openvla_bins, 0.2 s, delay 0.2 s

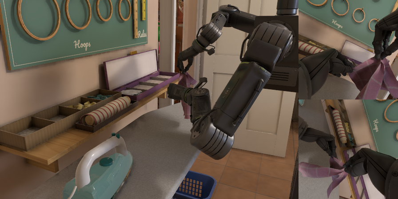R 158 -128 1165, 0 79 61, -100 0 -1, 0, tips 11 38 103, 19 44 106, 2 43 106, -11 44 102, -24 45 92. L 114 -50 1158, 2 -5 100, 95 30 -1, 0, tips 12 -37 105, 22 -39 105, 4 -41 106, -11 -38 102, -23 -40 92. Base. Camera 1366, 0 -95 -30

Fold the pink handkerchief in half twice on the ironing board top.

128 128 128 128 128 128 49 128 129 128 127 127 128 129 127 128 128 128 128 128 128 128 128 128 128 128 128 128 0 128 128 128 128 128 128 128 128 128 128 128 128 128 128 128 128 128 128
